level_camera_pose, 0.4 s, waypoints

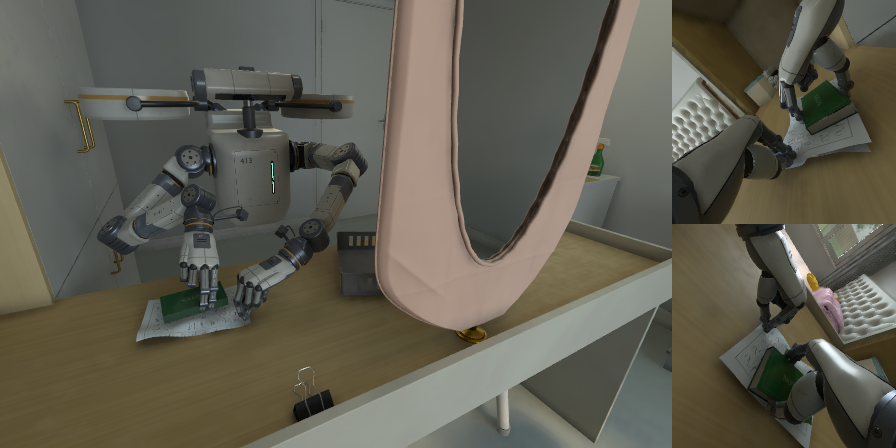R -290 410 609, -17 97 -16, 49 -6 -87, 67, tips 16 13 124, 23 95 126, 6 95 125, -10 43 56, -22 42 51. L -186 423 563, -30 92 -24, 71 39 59, 0, tips 16 -45 124, 25 -48 125, 7 -46 125, -10 -40 59, -21 -40 53. Camera 438, 1 36 93, 100 -2 0
R428602402483597484549494413067t500500500i500500500m500500500r500500500l500500500 L454606391470592476571539559000t500500500i500500500m500500500r500500500l500500500

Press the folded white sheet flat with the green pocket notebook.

R427604402483597485544494410052t501524496i499489501m500487500l501499501 L453607391470592476571539559000t501481491i495511495m497510494r500499498l500499498
